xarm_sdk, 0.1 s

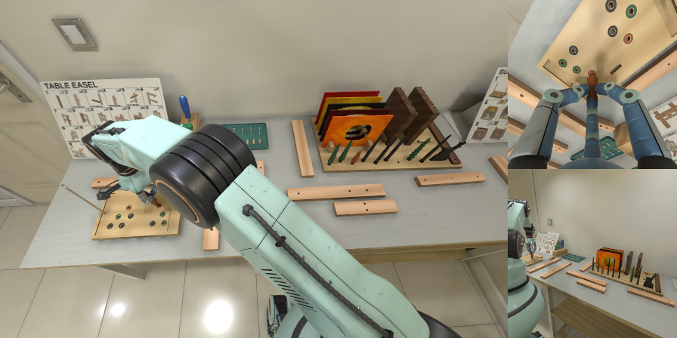R 337 561 113, -3 3 -100, 93 36 -1, 7, tips 0 -13 147, 12 6 147, -8 4 146. Base. Camera 40 213 742, 54 3 -84, 5 -100 0
arm.set_servo_cartesian([337.3, 560.6, 112.7, -179.2, -2.0, 110.8])
arm.set_gripper_position(43)
arm.move_thumb(0.0, -12.9, 146.5)
arm.move_index(11.7, 6.0, 146.6)
arm.move_middle(-7.7, 4.1, 146.1)
base.move(0.0, 0.0, 0.0)

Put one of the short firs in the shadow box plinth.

arm.set_servo_cartesian([337.3, 561.3, 109.3, -179.2, -2.0, 110.8])
arm.set_gripper_position(0)
arm.move_thumb(2.0, 4.3, 137.4)
arm.move_index(-8.1, -11.0, 130.8)
arm.move_middle(1.9, -1.5, 140.5)
base.move(0.0, -0.1, 0.0)
